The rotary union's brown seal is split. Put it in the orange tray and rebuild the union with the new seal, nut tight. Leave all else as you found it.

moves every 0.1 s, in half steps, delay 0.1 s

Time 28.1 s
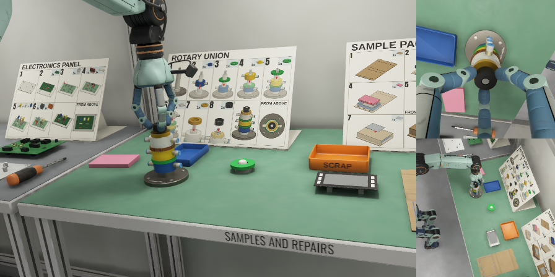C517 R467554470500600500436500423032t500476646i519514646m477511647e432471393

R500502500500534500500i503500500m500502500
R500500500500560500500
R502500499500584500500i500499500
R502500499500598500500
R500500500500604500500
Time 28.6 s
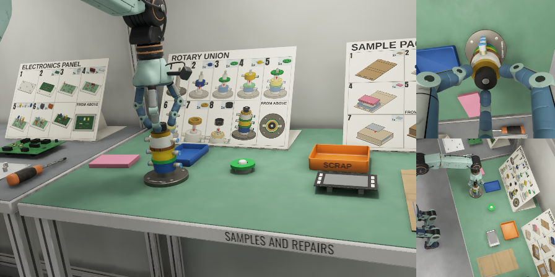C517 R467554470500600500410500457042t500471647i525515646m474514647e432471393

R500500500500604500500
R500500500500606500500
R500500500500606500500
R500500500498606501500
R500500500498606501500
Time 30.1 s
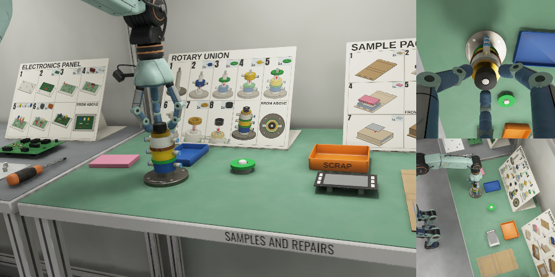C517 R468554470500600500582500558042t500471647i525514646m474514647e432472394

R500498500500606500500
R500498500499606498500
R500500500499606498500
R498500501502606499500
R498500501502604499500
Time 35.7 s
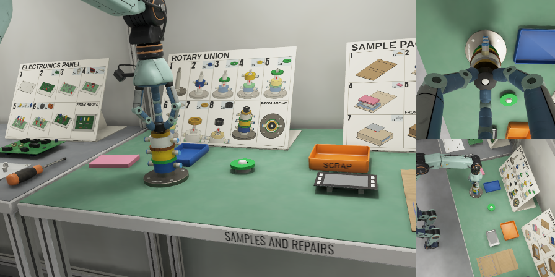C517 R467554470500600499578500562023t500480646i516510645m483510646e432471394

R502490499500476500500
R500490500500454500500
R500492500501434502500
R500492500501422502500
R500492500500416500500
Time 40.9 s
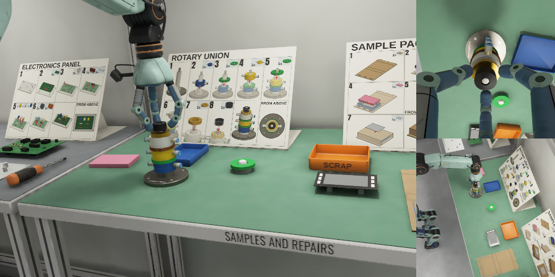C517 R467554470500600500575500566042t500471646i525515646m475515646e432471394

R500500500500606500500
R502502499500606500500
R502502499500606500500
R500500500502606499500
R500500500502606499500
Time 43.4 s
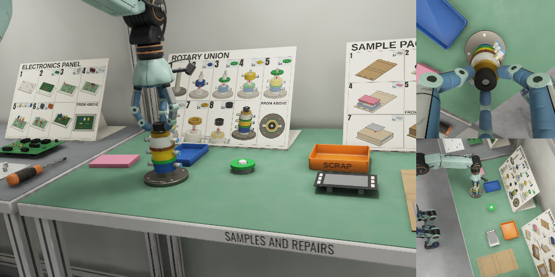C517 R468554470500600499483500401035t500475646i522513646m478513646e432471394

Rt500504500i497498500m504498500
Rt500502500i497498500m501499500
Rt500499500i497498500m499500500
Rt500507497i492495496m510494495
Rt500524488i473484482m530483481
Rt500533480i464479470m539478469
Rt500531481m537479470
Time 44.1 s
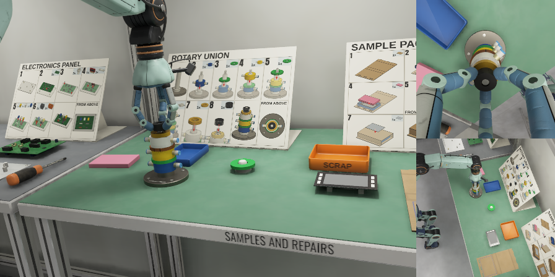C517 R468554470500600499483500401025t500480646i518510646m482510646e432471394

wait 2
Ri465479472
hold
R500496497
hold
Rt500532479i464479469m538478467
Rt500535476i460477463m541476461
Rt500538472i458475457m544474455
Rt500539469i456474453m545474451
R499494498m545474452
R499490498500498500500
R499490498500488500500
R500490497500472500500
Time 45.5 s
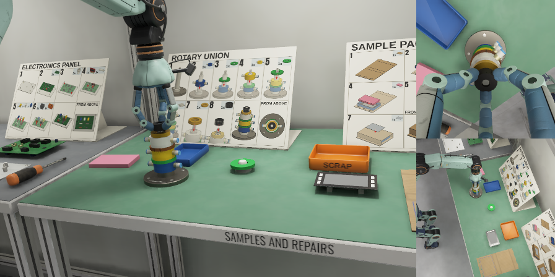C517 R468554470500600499483499401023t500481645i517510645m482510645e432471394

R500490497500448500500
R500490497500426500500
R499490498501414502500
R499490498501410502500
R499490498502408499500
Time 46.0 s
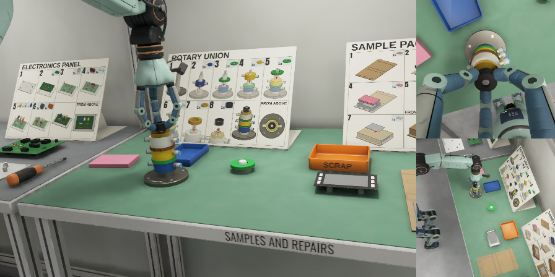C517 R467554470500600499535499406023t500481645i517510645m482510645e432472394

R500490497502406499500
R500490497500406500500
R502490499500408500500
R502490499500408500500
R502490499500408500500
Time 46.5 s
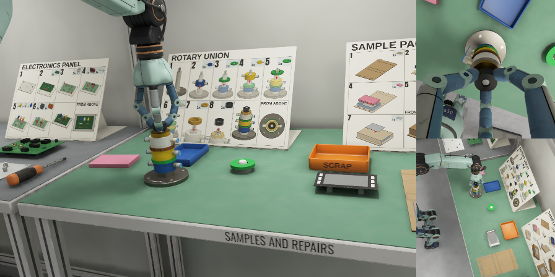C517 R467554470500600499594500466023t500481645i517510645m482510646e432471394

R502490499501408502500
R502490499501410502500
R502490499500410500500
R502490499500408500500
R502490499500412500500
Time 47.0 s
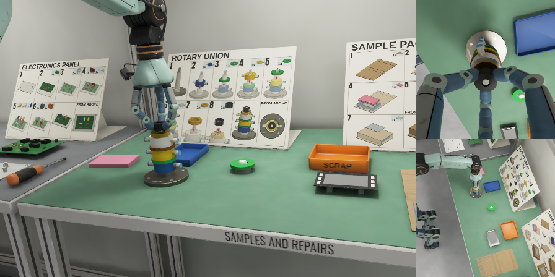C517 R467554470500600500587500549023t500481645i517510645m482510645e432471394

R502490499500418500500
R503492500500438500500
R503492500500460500500
R502490499500480500500
hold
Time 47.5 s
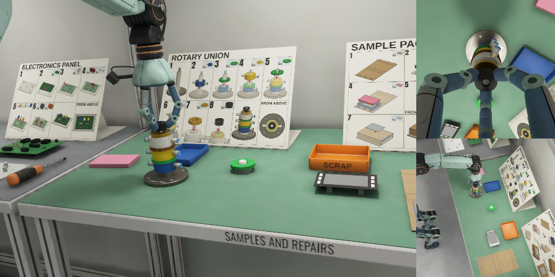C517 R467554470500600499540501592023t500481645i517510645m483510645e432471394

R500490500
hold
hold
R500490500502488499500
R500490500500472500500
R503490500500450500500
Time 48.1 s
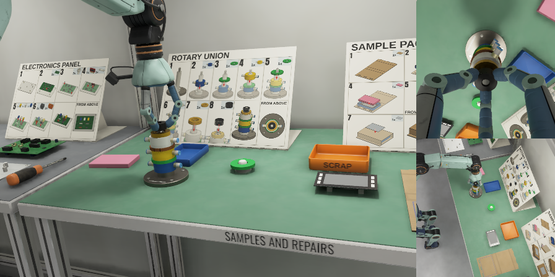C517 R467554470500600500531500595023t500481645i517510645m482510646e431471393

R503490500500432500500
R503490500500418500500
R501490502500412500500
R501490502500410500500
R501490502500410500500
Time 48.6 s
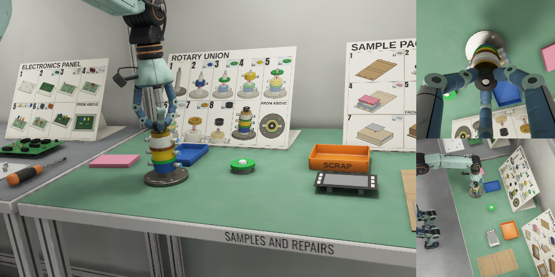C517 R467554470500600500463500593023t500481645i517510645m483510645e432471393

R501490502500412500500
R501490502500412500500
R501490502500410500500
R500490500500408500500
R498490501500410500500
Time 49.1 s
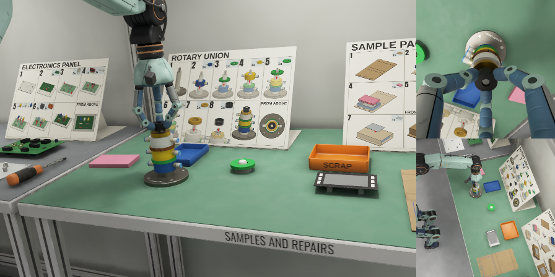C517 R468554470500600499406500535023t500481645i517510645m483511645e432471394

R498490501500410500500
R500490500500410500500
R500490500500410500500
R499492498500414500500t500538471m545473452
R499492498502422499500
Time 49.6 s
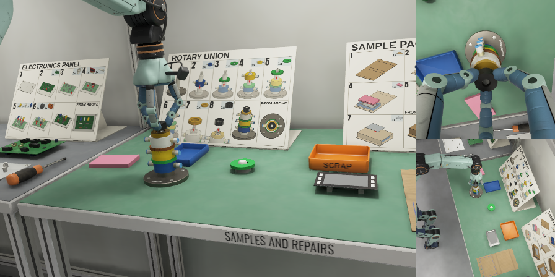C517 R468554470500600499411500454023t500481645i517510645m483511645e432472394

R499492498500442500500
R500490500500462500500
R500490500500482500500
hold
hold
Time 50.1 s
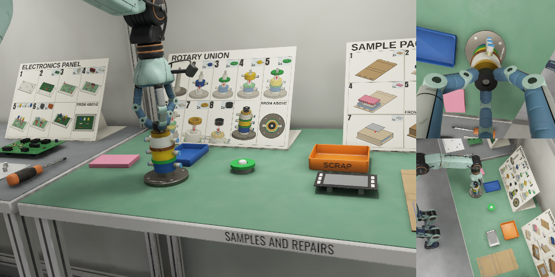C517 R468554470500600499436499423023t500481645i517510645m482510646e432471394

R499494498t500531480i463478468m538477467
Rt500511495i485491492m515491492
R499496498t500499500i501500500m499500500
Rt500497500i502502500m498501500
Rt500496500i504502500m496502500
R500500500500502500500t500494500i505503500m495503500
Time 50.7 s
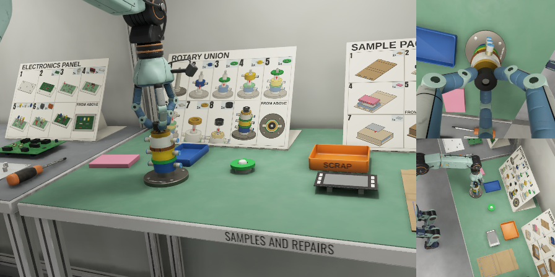C517 R468553470500600500436500424029t500478646i519511646m480512646e432471393

R500502500500514500500t500493500i506503500m495503500
R499502498500532500500t500496501i504502501
R499500498500560500500
R498500501500584500500
R500500503500596500500
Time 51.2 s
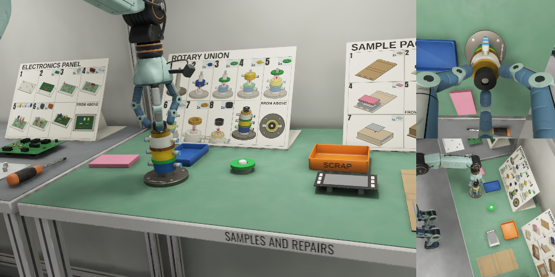C517 R467553470500600500414500449042t500471647i525515647m475515646e432471393

R501500502500604500500
R500500500500604500500
R500500500500606500500
R500500500500608500500
R502500499500606500500
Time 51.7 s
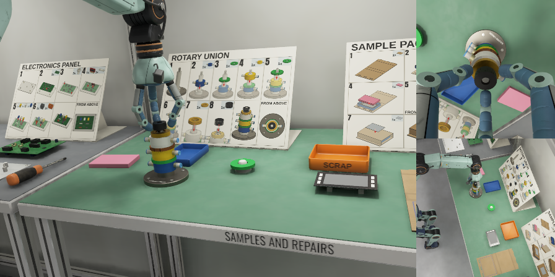C517 R467553470500600500406500533042t500471647i525515647m475515646e432471394

R502500499500604500500
R500500500500606500500
R500500500500608500500
R501500502500606500500
R500500500500606500500
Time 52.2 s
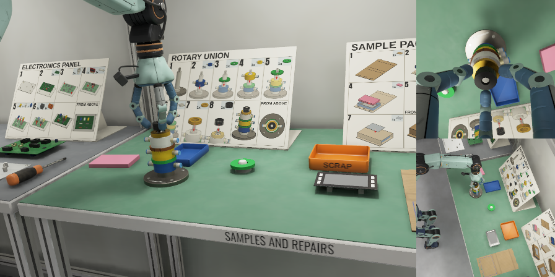C517 R468553470500600500477500597042t500471647i525515647m475515646e432471394

R500500500500606500500
R500500500500604500500
R500500500500604500500
R499500498500606500500
R499500498502606499500
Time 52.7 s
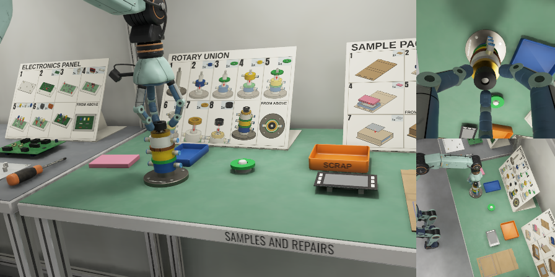C517 R468553470500600500568500573042t500471647i525515647m475515646e432472394

R500500500502606499500
R500500500500606500500
R500500500500606500500
R500500500500606500500
R500498500500604500500
